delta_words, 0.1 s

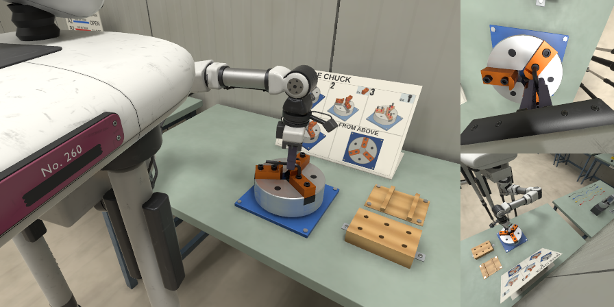R 143 464 701, -4 100 0, -28 -1 -96, 7. Base. Camera 1463, -2 52 85, 100 4 0

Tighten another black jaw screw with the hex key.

R right 1 up 15 away 11 ccw 2 tipright 1 close 7 B500500500
